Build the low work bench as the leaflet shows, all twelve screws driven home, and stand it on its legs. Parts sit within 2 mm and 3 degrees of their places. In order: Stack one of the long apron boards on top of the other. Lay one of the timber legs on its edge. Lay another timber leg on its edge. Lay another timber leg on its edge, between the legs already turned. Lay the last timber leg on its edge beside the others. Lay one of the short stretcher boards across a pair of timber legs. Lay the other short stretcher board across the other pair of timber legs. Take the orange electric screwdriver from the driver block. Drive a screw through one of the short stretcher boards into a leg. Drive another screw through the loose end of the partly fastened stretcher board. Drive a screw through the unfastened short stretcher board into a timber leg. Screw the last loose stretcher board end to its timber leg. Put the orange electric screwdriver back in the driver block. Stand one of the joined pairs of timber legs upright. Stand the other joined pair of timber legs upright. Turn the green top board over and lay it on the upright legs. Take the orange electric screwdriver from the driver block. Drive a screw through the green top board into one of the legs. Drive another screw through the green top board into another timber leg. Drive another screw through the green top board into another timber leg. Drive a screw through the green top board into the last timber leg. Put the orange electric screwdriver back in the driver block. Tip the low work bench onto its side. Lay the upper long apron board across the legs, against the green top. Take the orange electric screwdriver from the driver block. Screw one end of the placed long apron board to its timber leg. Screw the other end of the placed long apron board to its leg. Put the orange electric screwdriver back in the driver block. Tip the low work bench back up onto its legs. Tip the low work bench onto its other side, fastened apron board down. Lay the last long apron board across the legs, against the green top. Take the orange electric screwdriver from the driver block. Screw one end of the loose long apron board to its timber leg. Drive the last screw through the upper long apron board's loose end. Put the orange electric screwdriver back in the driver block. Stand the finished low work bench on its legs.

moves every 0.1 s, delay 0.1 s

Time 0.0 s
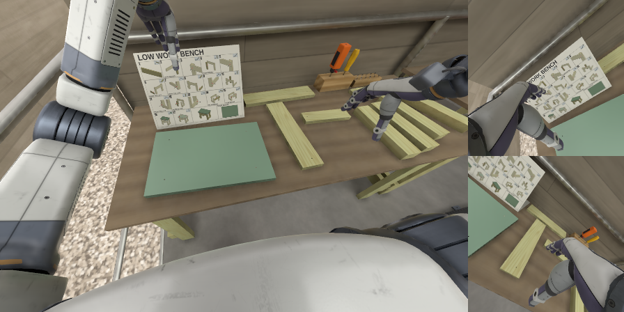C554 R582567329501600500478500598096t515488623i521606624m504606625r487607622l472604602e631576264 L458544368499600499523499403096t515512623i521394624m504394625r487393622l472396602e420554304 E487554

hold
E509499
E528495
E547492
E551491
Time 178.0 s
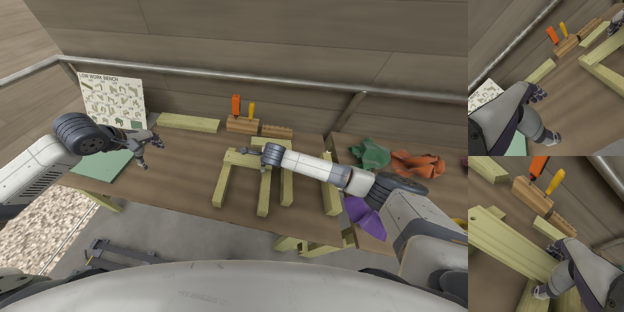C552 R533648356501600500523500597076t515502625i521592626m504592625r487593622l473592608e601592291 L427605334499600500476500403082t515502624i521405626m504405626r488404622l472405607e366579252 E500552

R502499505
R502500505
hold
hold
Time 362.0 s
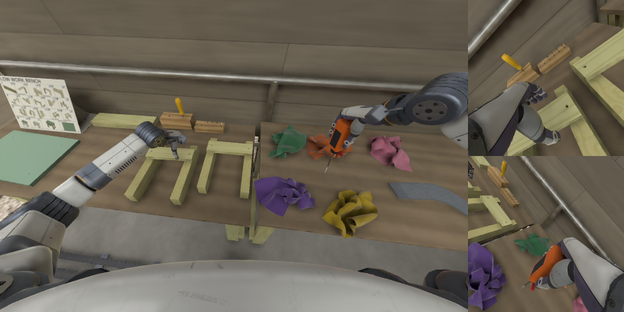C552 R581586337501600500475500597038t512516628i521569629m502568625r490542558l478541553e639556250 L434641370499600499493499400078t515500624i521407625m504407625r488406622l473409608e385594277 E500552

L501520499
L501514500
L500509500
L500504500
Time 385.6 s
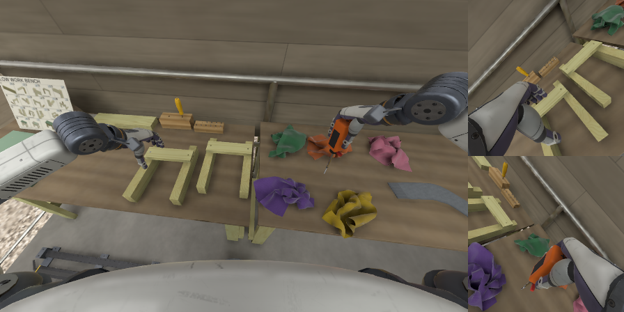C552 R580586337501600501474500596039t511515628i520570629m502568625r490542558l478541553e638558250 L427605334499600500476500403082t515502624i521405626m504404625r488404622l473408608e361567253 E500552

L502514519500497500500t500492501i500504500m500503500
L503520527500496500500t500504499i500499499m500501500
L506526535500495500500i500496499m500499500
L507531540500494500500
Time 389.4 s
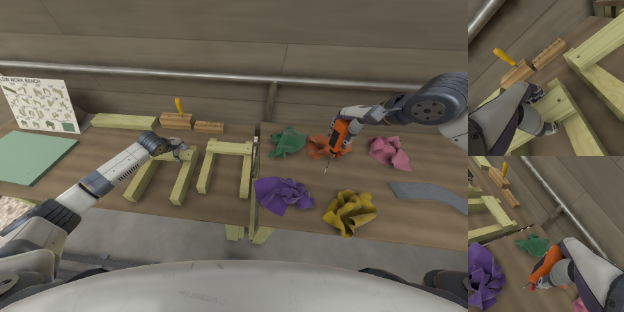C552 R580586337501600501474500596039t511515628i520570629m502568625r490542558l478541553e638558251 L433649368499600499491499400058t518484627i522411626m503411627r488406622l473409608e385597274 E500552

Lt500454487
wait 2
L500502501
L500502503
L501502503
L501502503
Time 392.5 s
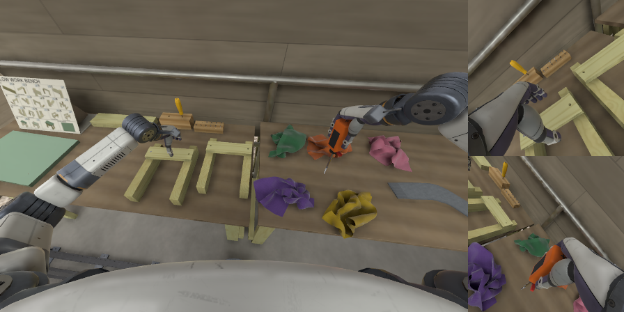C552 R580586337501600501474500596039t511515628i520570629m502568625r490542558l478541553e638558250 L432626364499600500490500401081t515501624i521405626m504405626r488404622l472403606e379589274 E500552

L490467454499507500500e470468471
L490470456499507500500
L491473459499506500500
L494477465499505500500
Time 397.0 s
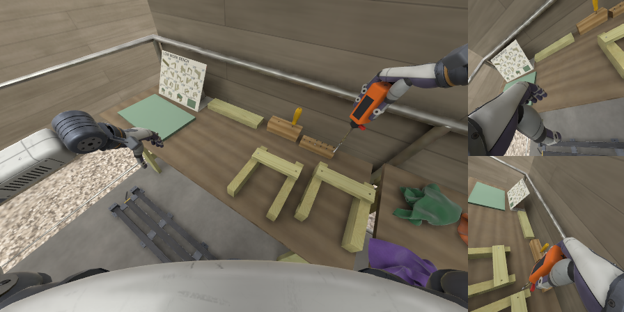C552 R590562343484598507475489596039t511515628i520570629m502568625r490542558l478541553e638555251 L427605335499600499476499403081t515501624i521405625m504405626r488404622l472403606e361567252 E500552

hold
hold
hold
hold
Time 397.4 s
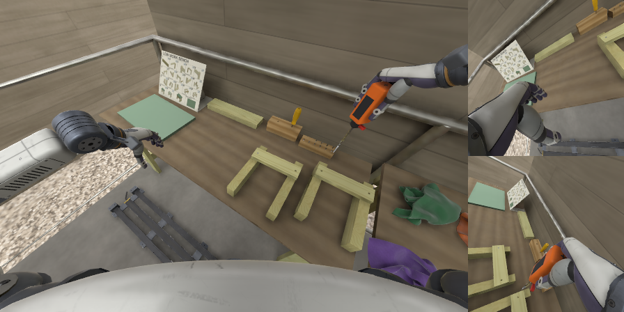C552 R590562343484598507474489596039t511515628i520570629m502568625r490542558l478541553e639555250 L427605335499600499476499403081t515501624i521405625m504405626r488404622l472403606e362567252 E500552

R501499499
R496502499
R490507500
R482516500500501500500
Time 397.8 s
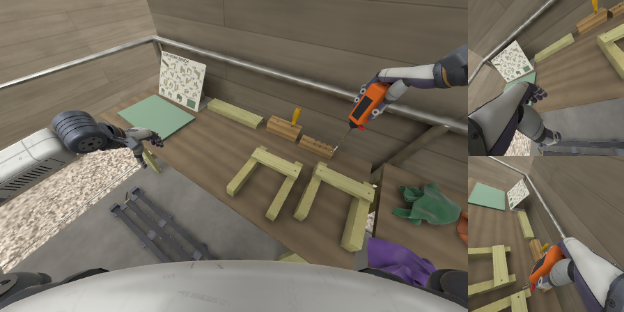C552 R589563343484598507475489596039t511515628i520570629m502568625r490542558l478541553e638555251 L427605335499600499476499403081t515501624i521405625m504405626r488404622l472403606e361567253 E500552

R475524501
R469532501
R466535502
R467535502
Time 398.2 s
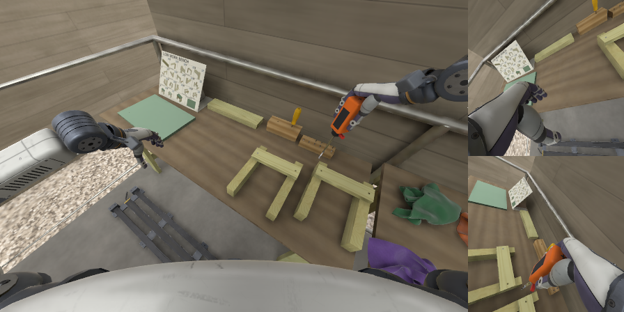C552 R579574343484598507475489596039t511515628i520570629m502568625r490542558l478541553e638558252 L427605335499600499476499403081t515501624i521405625m504405626r488404622l472403606e361567253 E500552

R470533503
R478529502501501500500
R484525501
R492518500
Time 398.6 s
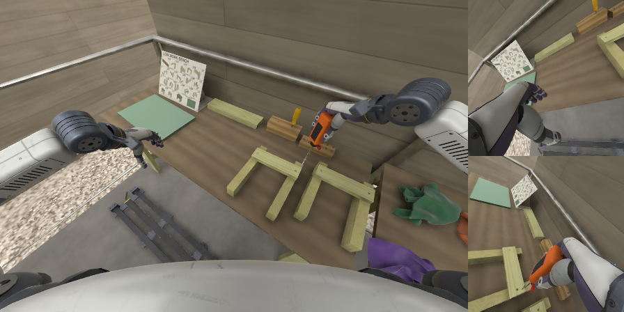C552 R568587344484598508476488596039t511515628i520570629m502568625r490542558l478541553e636565257 L427605335499600499476499403081t515501624i521405625m504405626r488404622l472403606e362567253 E500552

R497510500
R500503500
hold
hold
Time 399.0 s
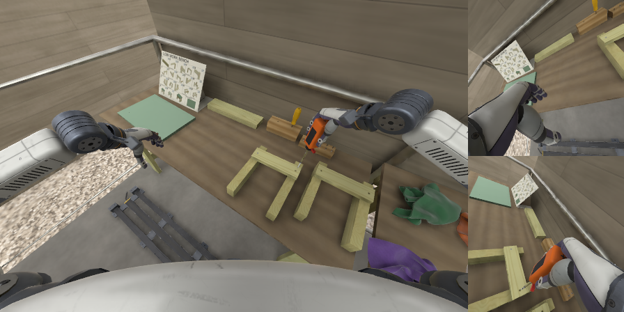C552 R566591344484598508476488596039t511515628i520570629m502568625r490542558l478541553e635567257 L427605335499600499476499403081t515501624i521405625m504405626r488404622l472403606e362567253 E500552

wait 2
R500504500
R500508500
R500511500
R499511501
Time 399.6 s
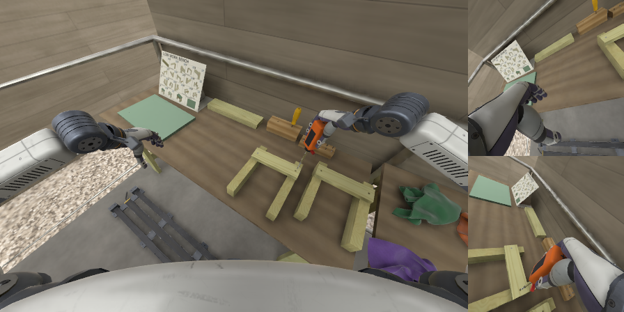C552 R566594344484598508476488596039t511515628i520570629m502568625r490542558l478541553e635567257 L427605335499600499476499403081t515501624i521405625m504405626r488404622l472403606e362567253 E500552

R499511500
R499510500
R499507500
R499506500
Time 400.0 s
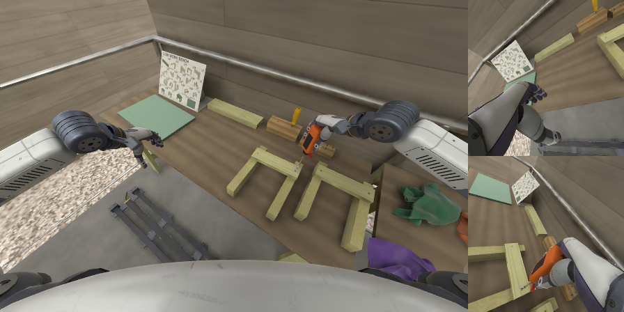C552 R566598345484598508476488596039t511515628i520570629m502568625r490542558l478541553e635568256 L427605335499600499476499403081t515501624i521405625m504405626r488404622l472403606e362567253 E500552

R500505499
R500504499
R500502500
hold
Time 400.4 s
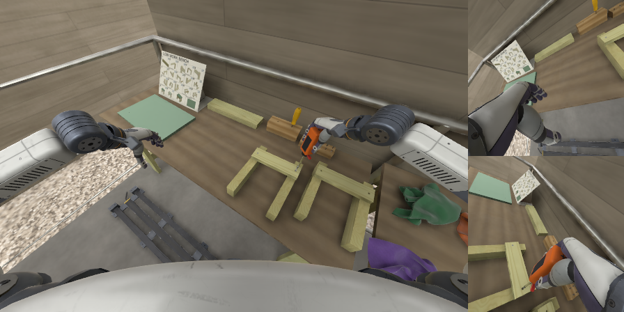C552 R566601345484598508476488596039t511515628i520570629m502568625r490542558l478541553e635569255 L427605335499600499476499403081t515501624i521405625m504405626r488404622l472403606e362567253 E500552

hold
hold
R499501498
R499504498
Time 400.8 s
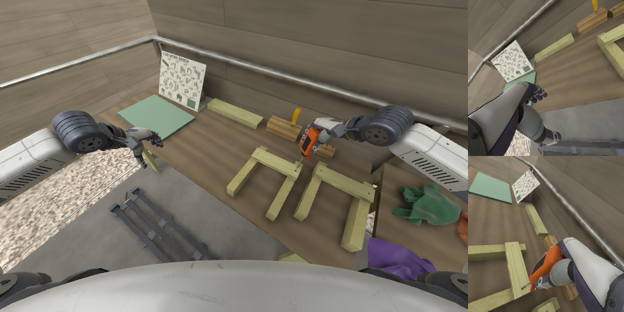C552 R566601345484598508476488596039t511515628i520570629m502568625r490542558l478541553e635569255 L427605335499600499476499403081t515501624i521405625m504405626r488404622l472403606e362567253 E500552

R500505498
R501505498
R501505499
R500504500
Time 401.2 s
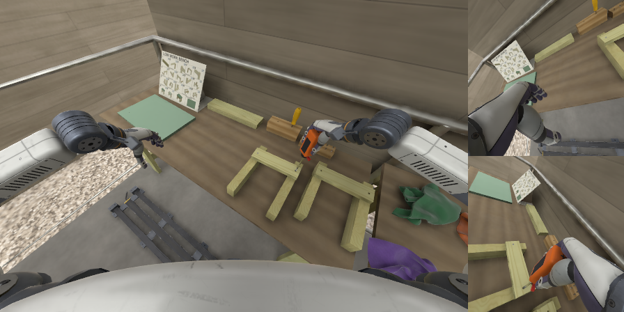C552 R566603344484598509476488596039t511515628i520570629m502568625r490542558l478541553e635569255 L427605335499600499476499403081t515501624i521405625m504405626r488404622l472403606e362567253 E500552

R500504501
R500502502
R500503503
hold
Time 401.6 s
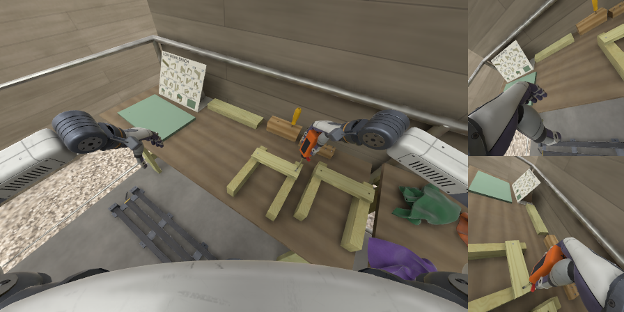C552 R566603345484598509476488596039t511515628i520570629m502568625r490542558l478541553e635570255 L427605335499600499476499403081t515501624i521405625m504405626r488404622l472403606e362567253 E500552

hold
hold
hold
R500505499
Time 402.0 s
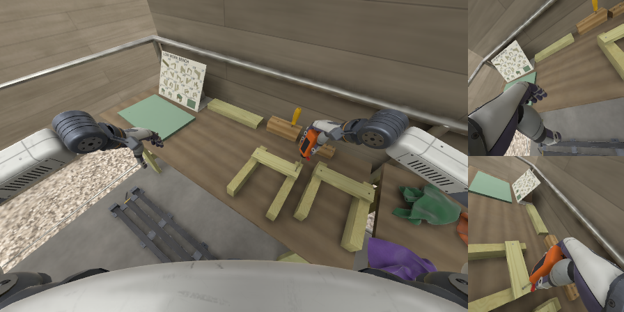C552 R566603345484598509476488596039t511515628i520570629m502568625r490542558l478541553e635570256 L427605335499600499476499403081t515501624i521405625m504405626r488404622l472403606e362567253 E500552

R500506499
R500507499
R501507499499500500500
R501508500
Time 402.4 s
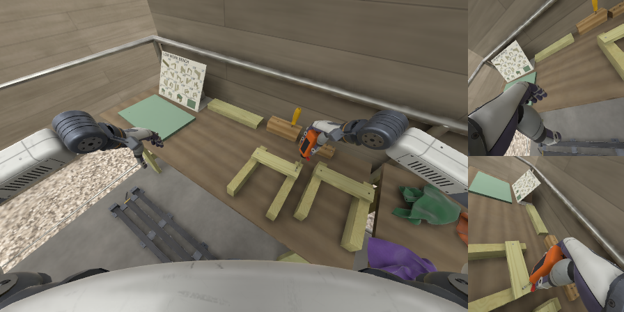C552 R566604345484598509476487596039t511515628i520570629m502568625r490542558l478541553e635570255 L427605335499600499476499403081t515501624i521405625m504405626r488404622l472403606e362567253 E500552

R501509500
hold
R501510500
hold
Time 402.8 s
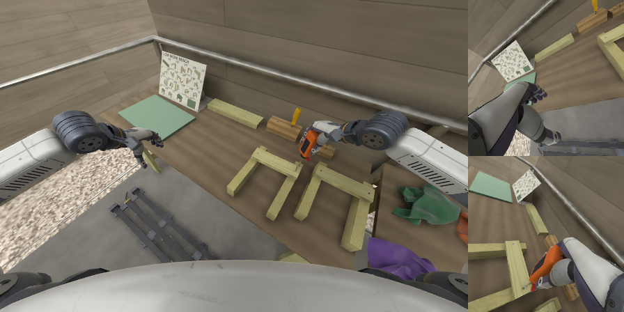C552 R566604345484598509476487596039t511515628i520570629m502568625r490542558l478541553e635570255 L427605335499600499476499403081t515501624i521405625m504405626r488404622l472403606e362567253 E500552

R501511501
hold
R501511500
hold
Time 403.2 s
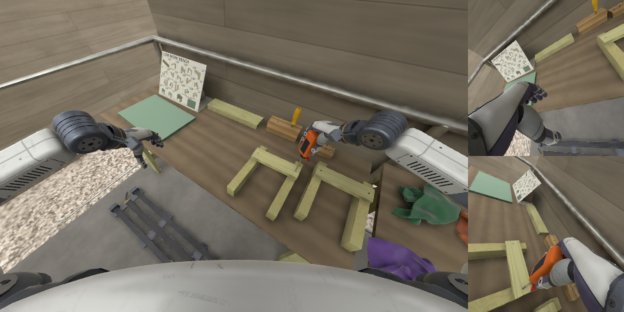C552 R566604345484598509476487596039t511515628i520570629m502568624r490542558l478541553e635570256 L427605335499600499476499403081t515501624i521405625m504405626r488404622l472403606e362567253 E500552

hold
hold
R501510501
hold
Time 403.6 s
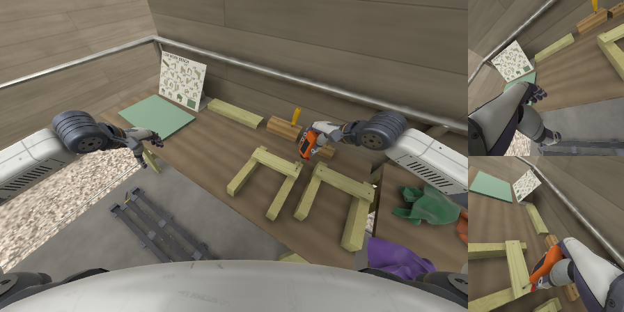C552 R566605345484598509475487596039t511515628i520570629m502568624r490542558l478541553e635570255 L427605335499600499476499403081t515501624i521405625m504405626r488404622l472403606e362567253 E500552

hold
R501510500
R501510501
R501511500
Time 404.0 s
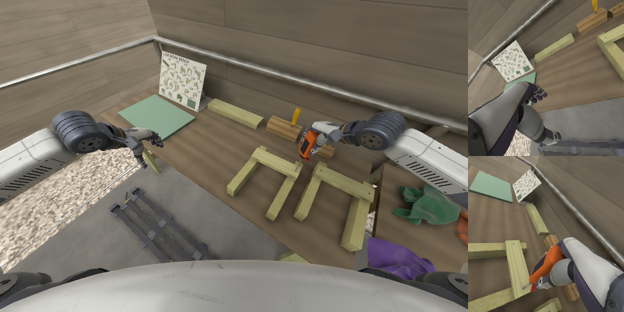C552 R566605345484598509475487596039t511515628i520570629m502568624r490542558l478541553e635570256 L427605335499600499476499403081t515501624i521405625m504405626r488404622l472403606e362567253 E500552

hold
hold
hold
R501511500
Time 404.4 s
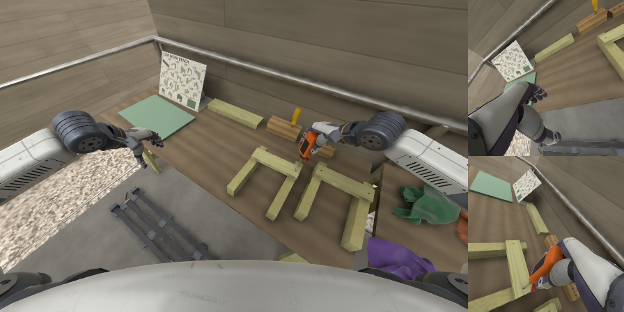C552 R566605345484598509475487596039t510515628i520570629m502568624r490542558l478541553e635570256 L427605335499600499476499403081t515501624i521405625m504405626r488404622l472403606e362567253 E500552

hold
R501512500
hold
R501512501
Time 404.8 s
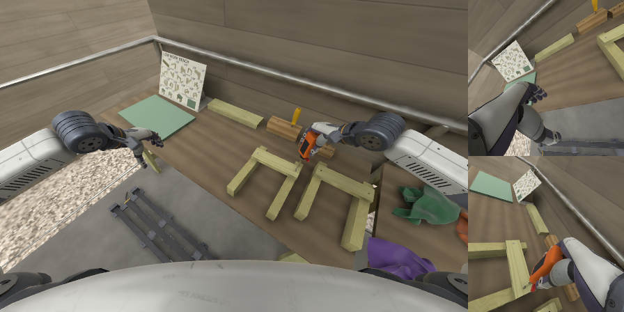C552 R566605345484598509475487596039t510515628i520570629m502568624r490542558l478541553e635570256 L427605335499600499476499403081t515501624i521405625m504405626r488404622l472403606e362567253 E500552

R501512501
hold
R501512500
R501513500
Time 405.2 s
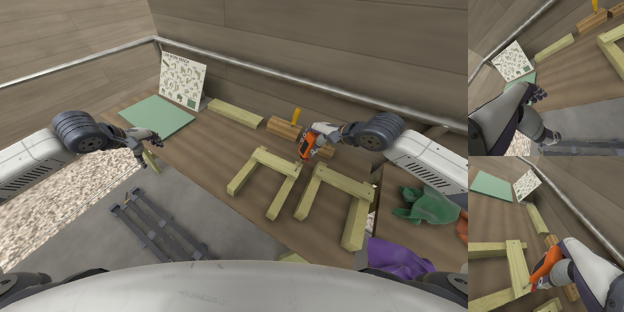C552 R566606345484598509475487596039t510515628i520570629m502568624r490542558l478541553e635571256 L427605335499600499476499403081t515501624i521405625m504405626r488404622l472403606e362567253 E500552

hold
R501514501
hold
R501514501
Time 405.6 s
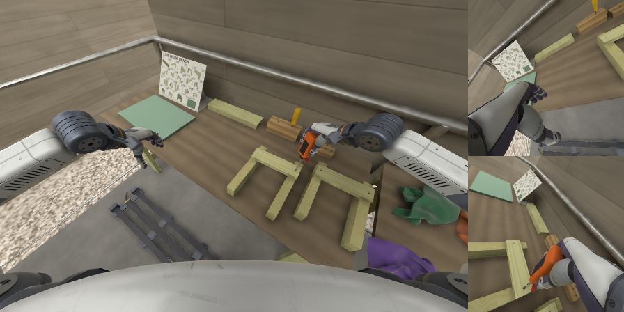C552 R566606346484598509475487596039t510515628i520570629m502568624r490542558l478541553e635571256 L427605335499600500476499403081t515501624i521405625m504405626r488404622l472403606e362567254 E500552

R502514501
R502515501
hold
R501515500
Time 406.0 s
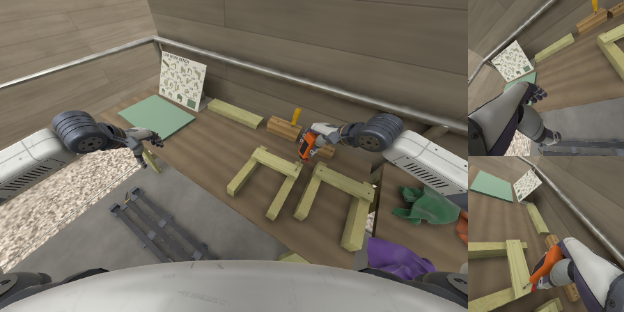C552 R566606346484598509475487596039t510515628i520570629m502568624r490542558l478541553e635571256 L427605335499600500476499403081t515501624i521405625m504405626r488404622l472403606e362567254 E500552

hold
R502515500
hold
R503515501
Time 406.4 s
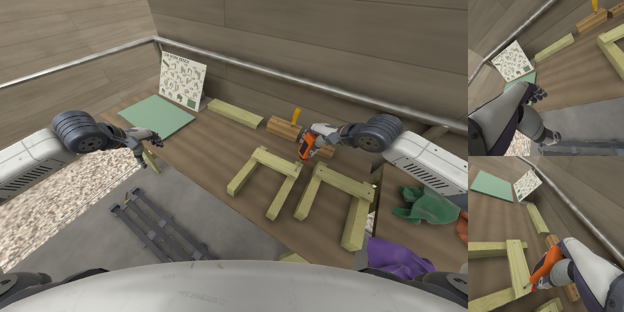C552 R566607345484598509475487596039t510515628i520570629m502568624r490542558l478541553e635571256 L427605335499600500476499403081t515501624i521405625m504405626r488404622l472403606e362567254 E500552

R502516501
hold
R502516500
hold
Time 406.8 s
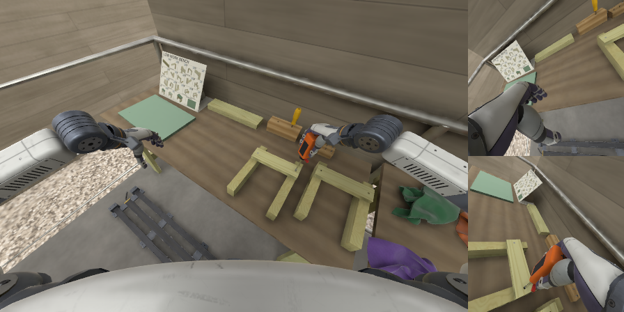C551 R566607346484598509475487596039t510515628i520570629m502568624r490542558l478541553e635571256 L427605335499600500476499403081t515501624i521405625m504405626r488404622l472403606e362567254 E500552

R502516500
R502517501
hold
R502517501
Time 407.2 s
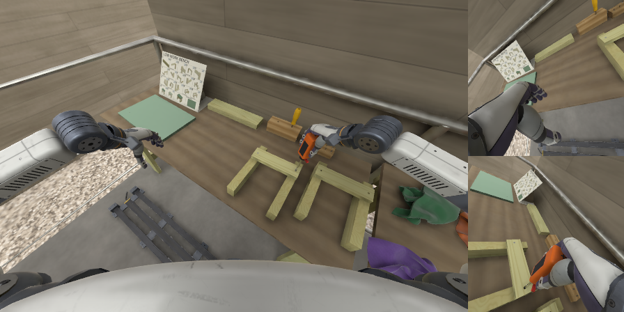C551 R566607345484598510475487596039t510515628i521570629m502568624r490542558l478541553e635571255 L427605335499600500476499403081t515501624i521405625m504405626r488404622l472403606e362567254 E500552

R502517501
hold
hold
hold
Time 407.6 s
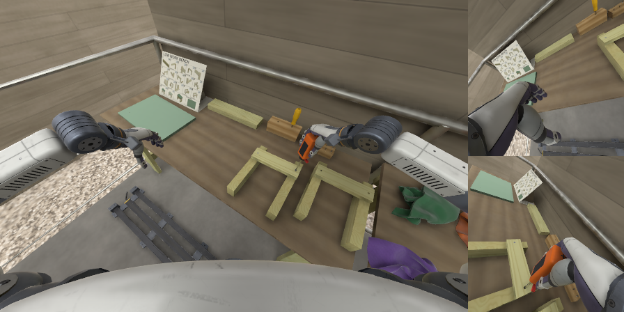C551 R566607346484598509474487596039t510515628i521569629m502568624r490542558l478541553e635571256 L427605335499600500476499403081t515501624i521405625m504405626r488404622l472403606e362567254 E500552

hold
R502516501
R502517501
hold
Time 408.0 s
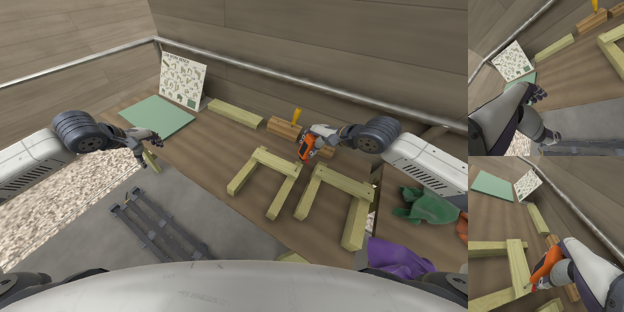C551 R566608346484598509474487596039t510515628i521569629m502568624r490542558l478541553e635571256 L427605335499600500476499403081t515501624i521405625m504405626r488404622l472403606e362567254 E500552

hold
R502517501
hold
R502518500
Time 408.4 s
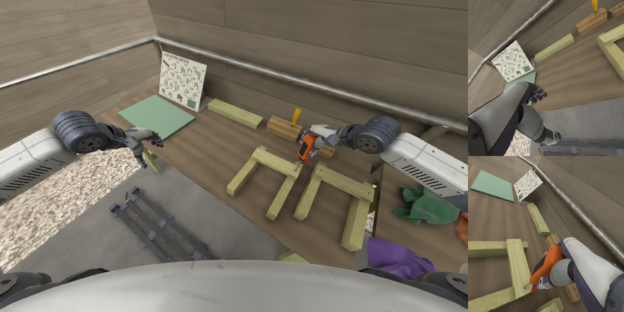C551 R566608346484598509474487596039t510515628i521569629m502568624r490542558l478541553e635571256 L427605335499600500476499403081t515501624i521405625m504405626r488404622l472403606e362567254 E500552

hold
R502518500
hold
R502518501
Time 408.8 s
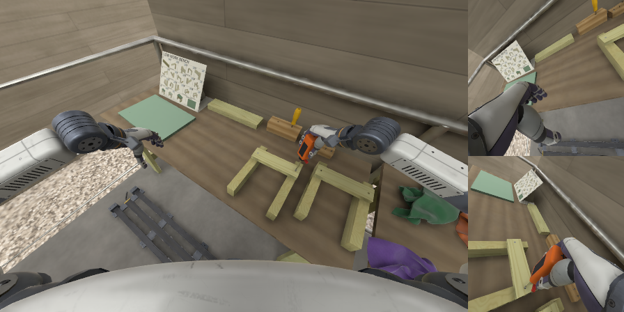C551 R566608346484598510474487596039t509515628i521569629m502568624r490542558l478541553e635571256 L427605335499600500476499403081t515501624i521405625m504405626r488404622l472403606e362567254 E500552

hold
hold
hold
hold
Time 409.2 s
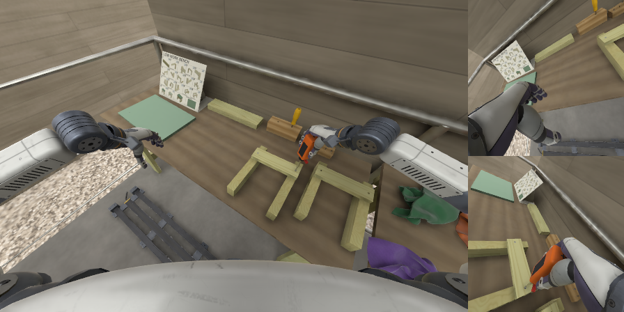C551 R566609346484598509474487596039t509515628i521569629m502568624r490542558l478541553e635572256 L427605335499600500476499403081t515501624i521405625m504405626r488404622l472403606e362567254 E500552

R502517501
R502518501
hold
R502518501
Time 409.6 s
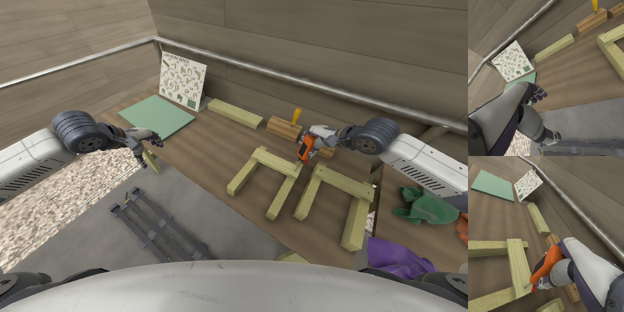C551 R566609346484598509474487596039t509515628i521569629m503568624r490542558l478541553e635572256 L427605335499600500476499403081t515501624i521405625m504405626r488404622l472403606e362567254 E500552

hold
R503518501
R503519501
hold
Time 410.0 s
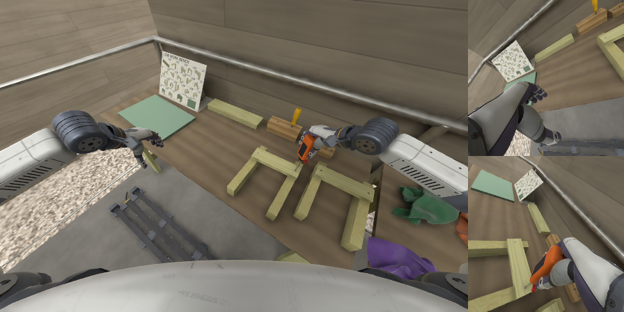C551 R566609346484598509474487596039t509515628i521569629m503568624r490542558l478541553e635572256 L427605335499600500476499403081t515501624i521405625m504405626r488404622l472403606e362567254 E500552

hold
R502519501
R502520501
hold
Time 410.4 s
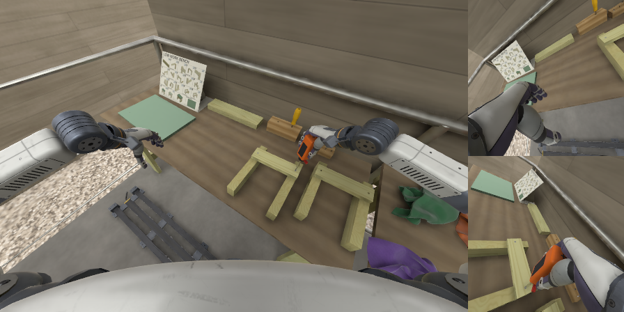C551 R566609346484598509474487596039t509515628i521569629m503568624r490542558l478541553e635572256 L427605335499600500476499403081t515501624i521405625m504405626r488404622l472403606e362567254 E500552

hold
R503520501
hold
R503521501
hold
